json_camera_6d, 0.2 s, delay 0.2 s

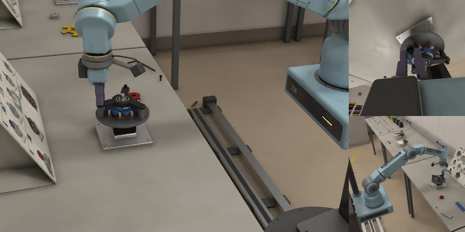R -170 -39 1327, -2 87 49, 0 -49 87, 14. Base. Camera 743, 2 -87 -49
{"arm": {"position": [-0.170, -0.039, 1.327], "rotation": [-1.000, -0.021, -0.008, 0.004, -0.494, 0.870], "gripper": 0.014}, "base": [0.000, 0.000, 0.000]}

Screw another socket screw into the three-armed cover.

{"arm": {"position": [-0.166, -0.040, 1.329], "rotation": [-0.832, 0.259, -0.491, -0.554, -0.423, 0.717], "gripper": 0.014}, "base": [0.000, 0.000, 0.000]}
